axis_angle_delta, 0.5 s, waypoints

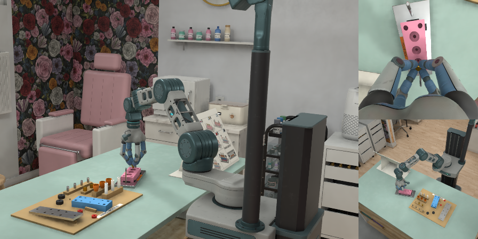R 651 -217 925, 0 0 -100, 86 -51 0, 10, tips 0 -14 157, 14 0 157, 0 15 158, -15 0 157. Base. Camera -502 1385 1522, 49 -85 -20, -86 -50 3

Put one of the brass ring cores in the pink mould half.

position: -0.1 0.0 -1.1; gripper: 0.0; thumb: 0.0 0.9 -0.5; index: -1.4 0.0 -0.7; middle: 0.0 -1.6 -0.9; ring: 1.4 0.0 -0.7
base: 0.0 0.0 0.0
